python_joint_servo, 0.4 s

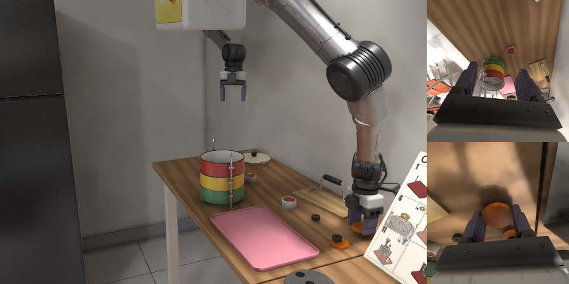R joints 30 45 -90 70 54 -38 -133, 339 -375 33, 0 0 -100, -7 -100 0, 50. L joints 68 63 -122 136 47 -59 -40, 233 250 305, -8 -11 -99, 82 -57 0, 70. Torso joints 622. Base. Camera -415 -1140 562, 36 89 -27, 93 -38 -1
right.servo_j([0.529, 0.794, -1.576, 1.219, 0.949, -0.664, -2.327])
right.gripper.move(0.050)
left.servo_j([1.183, 1.098, -2.130, 2.380, 0.821, -1.037, -0.694])
left.gripper.move(0.070)
torso.move(0.622)
base.move(0.000, 0.000, 0.000)

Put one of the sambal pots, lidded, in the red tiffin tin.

right.servo_j([0.536, 0.850, -1.566, 1.411, 0.842, -0.761, -2.182])
right.gripper.move(0.040)
